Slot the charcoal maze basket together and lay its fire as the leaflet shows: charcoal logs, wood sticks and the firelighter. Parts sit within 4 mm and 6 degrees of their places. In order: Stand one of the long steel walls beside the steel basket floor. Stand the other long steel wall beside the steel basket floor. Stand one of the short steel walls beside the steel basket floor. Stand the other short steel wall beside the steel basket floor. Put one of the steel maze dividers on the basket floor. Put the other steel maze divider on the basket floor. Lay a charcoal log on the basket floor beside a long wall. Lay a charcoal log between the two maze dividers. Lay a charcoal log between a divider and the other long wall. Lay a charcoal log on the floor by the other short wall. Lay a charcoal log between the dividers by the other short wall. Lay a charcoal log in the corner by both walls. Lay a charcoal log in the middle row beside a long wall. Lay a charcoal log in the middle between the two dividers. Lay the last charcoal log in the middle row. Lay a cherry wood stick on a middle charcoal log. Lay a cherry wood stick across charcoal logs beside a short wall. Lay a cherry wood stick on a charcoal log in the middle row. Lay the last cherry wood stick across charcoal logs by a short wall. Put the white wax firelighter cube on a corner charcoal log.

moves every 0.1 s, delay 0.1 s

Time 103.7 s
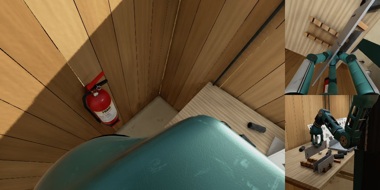C559 R590670282500600500427500432000t500489653i506503652m494503651e523643249

Rt501529481i479482481m521485482 B499500500
Rt501529481i479482481m521485483 B494500500
Rt501529481i479482481m521485483 B488500500
R501498498t501529481i479482481m521485483 B481500500
Rt501529481i479482482m521485483 B474500500
Rt501529480i479482481m521485483 B467500500
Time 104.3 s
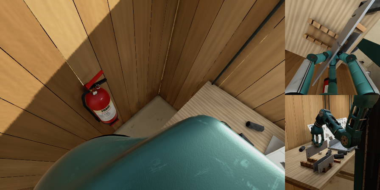C559 R591670281500600500427500432000t500489653i506503652m494503651e524643247

Rt501529480i479482481m520485483 B461500500
R501498499t501529480i479482481m520485483 B456500500
Rt501529480i480482481m520485483 B451500500
Ri480482482m520485484 B446500500
Rt501529480i480482482m520485484 B441500500
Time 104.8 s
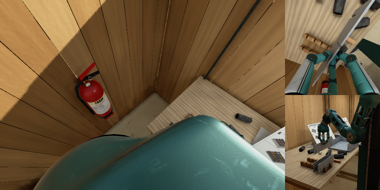C559 R591670281500600500427500432000t500489653i506503652m494503651e525643246

Rt501529480i480482482m520485484 B436500500
Rt501529480i480482482m520485484 B433500500
Rt501530480i480482482m520485484 B430500500
Rt501530480i480481482m519485484 B428500500
Rt501530480i480481482m519485484 B426500500
